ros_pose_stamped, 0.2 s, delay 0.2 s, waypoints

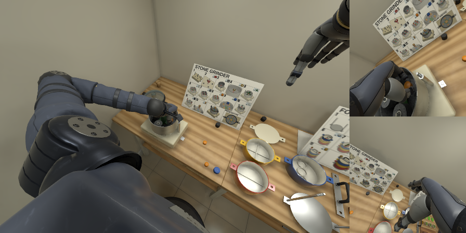R 549 1 517, 0 0 -100, 100 0 0, 96, tips 15 -12 123, 21 106 124, 4 106 125, -13 107 122, -28 104 102. L 427 337 139, 1 0 -100, -98 -21 -1, 4, tips 17 -34 123, 16 -60 125, 7 -45 63, -10 -43 56, -22 -41 51. Base. Head 40 52. Camera 107 47 711, 48 40 -78, 64 -77 0
right_pose: {position: {x: 0.5490, y: 0.0011, z: 0.5173}, orientation: {x: -0.707, y: -0.707, z: 0.000, w: 0.000}}
right_gripper: {position: 0.0960}
right_thumb: {thumb_x: 0.0149, thumb_y: -0.0120, thumb_z: 0.1231}
right_index: {index_x: 0.0211, index_y: 0.1057, index_z: 0.1242}
right_middle: {middle_x: 0.0039, middle_y: 0.1062, middle_z: 0.1253}
right_ring: {ring_x: -0.0126, ring_y: 0.1067, ring_z: 0.1216}
right_little: {little_x: -0.0282, little_y: 0.1044, little_z: 0.1022}
left_pose: {position: {x: 0.4272, y: 0.3366, z: 0.1386}, orientation: {x: -0.778, y: 0.628, z: -0.003, w: 0.001}}
left_gripper: {position: 0.0036}
left_thumb: {thumb_x: 0.0173, thumb_y: -0.0338, thumb_z: 0.1234}
left_index: {index_x: 0.0156, index_y: -0.0602, index_z: 0.1247}
left_middle: {middle_x: 0.0068, middle_y: -0.0446, middle_z: 0.0625}
left_ring: {ring_x: -0.0102, ring_y: -0.0426, ring_z: 0.0558}
left_little: {little_x: -0.0216, little_y: -0.0414, little_z: 0.0511}
base: {forward: 0.0000, left: 0.0000, turn_left: 0.000}
head: {pan: 0.698, tilt: 0.900}

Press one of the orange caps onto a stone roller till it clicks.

right_pose: {position: {x: 0.5494, y: 0.0026, z: 0.5172}, orientation: {x: -0.707, y: -0.707, z: 0.000, w: 0.000}}
right_thumb: {thumb_x: 0.0149, thumb_y: -0.0119, thumb_z: 0.1231}
left_pose: {position: {x: 0.4268, y: 0.3389, z: 0.1315}, orientation: {x: -0.778, y: 0.628, z: -0.001, w: 0.001}}
left_gripper: {position: 0.0000}
left_thumb: {thumb_x: 0.0176, thumb_y: -0.0584, thumb_z: 0.1135}
left_index: {index_x: 0.0208, index_y: -0.0353, index_z: 0.1140}
left_middle: {middle_x: 0.0068, middle_y: -0.0448, middle_z: 0.0626}
left_ring: {ring_x: -0.0105, ring_y: -0.0429, ring_z: 0.0556}
left_little: {little_x: -0.0211, little_y: -0.0413, little_z: 0.0511}
head: {pan: 0.685, tilt: 0.898}
